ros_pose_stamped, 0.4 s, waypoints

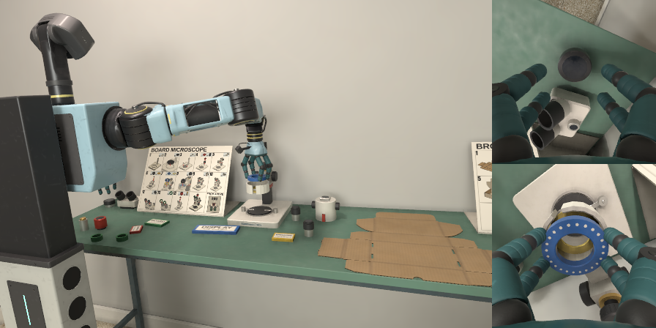R 522 -398 949, 0 1 -100, 50 86 0, 58, tips 19 -36 131, 19 38 131, -19 39 131, -19 -37 131. L 546 353 865, 0 0 -100, 94 35 0, 57, tips 19 37 131, 19 -37 131, -19 -37 131, -19 37 131. Base. Camera -696 -814 1262, 92 35 -20, 34 -94 -7
right_pose: {position: {x: 0.5219, y: -0.3977, z: 0.9491}, orientation: {x: -0.261, y: -0.965, z: -0.002, w: 0.001}}
right_gripper: {position: 0.0577}
right_thumb: {thumb_x: 0.0192, thumb_y: -0.0357, thumb_z: 0.1308}
right_index: {index_x: 0.0186, index_y: 0.0382, index_z: 0.1313}
right_middle: {middle_x: -0.0186, middle_y: 0.0393, middle_z: 0.1311}
right_ring: {ring_x: -0.0186, ring_y: -0.0365, ring_z: 0.1310}
left_pose: {position: {x: 0.5462, y: 0.3531, z: 0.8649}, orientation: {x: -0.570, y: -0.821, z: 0.000, w: 0.000}}
left_gripper: {position: 0.0570}
left_thumb: {thumb_x: 0.0190, thumb_y: 0.0365, thumb_z: 0.1305}
left_index: {index_x: 0.0186, index_y: -0.0367, index_z: 0.1306}
left_middle: {middle_x: -0.0186, middle_y: -0.0367, middle_z: 0.1308}
left_ring: {ring_x: -0.0186, ring_y: 0.0367, ring_z: 0.1308}
base: {forward: 0.0000, left: 0.0000, turn_left: 0.000}

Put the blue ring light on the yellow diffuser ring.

right_pose: {position: {x: 0.5224, y: -0.3980, z: 0.9347}, orientation: {x: -0.261, y: -0.965, z: -0.003, w: 0.000}}
right_gripper: {position: 0.0430}
right_thumb: {thumb_x: 0.0189, thumb_y: -0.0251, thumb_z: 0.1294}
right_index: {index_x: 0.0196, index_y: 0.0202, index_z: 0.1293}
right_middle: {middle_x: -0.0176, middle_y: 0.0213, middle_z: 0.1291}
right_ring: {ring_x: -0.0176, ring_y: -0.0205, ring_z: 0.1290}
left_pose: {position: {x: 0.5463, y: 0.3541, z: 0.8644}, orientation: {x: -0.570, y: -0.821, z: 0.000, w: 0.000}}
left_gripper: {position: 0.0575}
left_thumb: {thumb_x: 0.0190, thumb_y: 0.0367, thumb_z: 0.1305}
left_index: {index_x: 0.0186, index_y: -0.0371, index_z: 0.1306}
left_middle: {middle_x: -0.0186, middle_y: -0.0371, middle_z: 0.1308}
left_ring: {ring_x: -0.0186, ring_y: 0.0371, ring_z: 0.1308}
base: {forward: 0.0000, left: -0.0002, turn_left: 0.000}
